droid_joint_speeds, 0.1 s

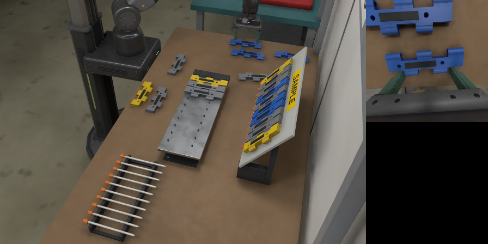R joints -31 52 77 0 51 120, 573 228 15, 0 0 -100, -100 -2 0, 97. Torso joints 480. Base. Camera 740 -1357 1009, -21 68 -70, 96 29 -1

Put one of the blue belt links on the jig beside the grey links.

[0.00, 0.00, 0.00, 0.00, 0.00, 0.00, 0.30, 0.000, 0.000, 0.000, 0.00]
